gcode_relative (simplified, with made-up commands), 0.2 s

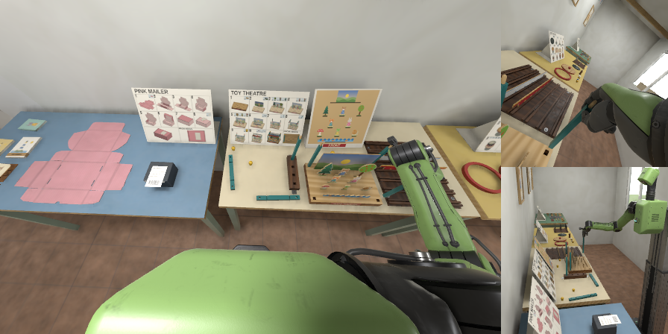R 406 -576 1057, -1 -23 -97, -5 -97 23, 14, tips 20 62 114, 22 83 126, 4 98 125, -9 33 67. Base. Camera 117 1 1607, 51 2 -86, 3 -100 0

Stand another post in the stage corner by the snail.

G91 G1 X0.0 Y-0.4 Z-3.2 A0.4 B0.0 C0.0 S0.2
